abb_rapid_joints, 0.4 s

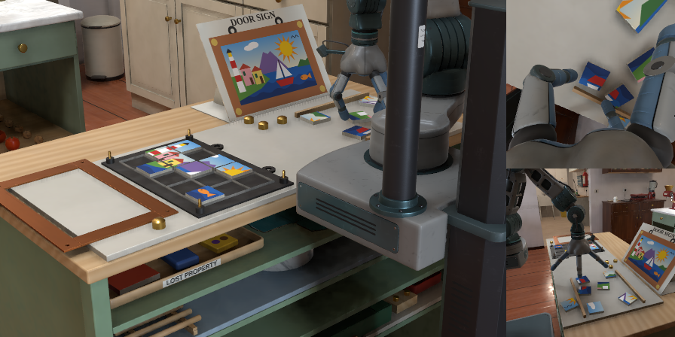R joints 66 -45 17 125 -1 38 83, 422 -263 875, 0 1 -100, -23 -97 -1, 67, tips 0 -43 157, 124 0 138, 0 43 157, -124 0 138. Torso joints 589. Base. Camera -838 1086 1493, 72 -58 -38, -64 -77 -2
MoveAbsJ [65.9,-44.7,17.2,125.0,-0.5,38.0,82.7], vmax, fine, tool0;
g_MoveTo 67.5;
Set_thumb [0.0,-43.4,157.4];
Set_index [124.1,0.0,138.0];
Set_middle [0.0,43.1,157.3];
Set_ring [-124.0,0.0,137.7];
Set_torso [588.8];
Set_base [0.0,0.0,0.0];

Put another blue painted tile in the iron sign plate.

MoveAbsJ [71.7,-40.8,25.9,114.1,0.3,40.0,75.4], vmax, fine, tool0;
Set_thumb [0.0,-43.6,157.4];
Set_index [124.4,0.0,137.8];
Set_middle [0.0,43.5,157.4];
Set_ring [-124.1,0.0,137.6];
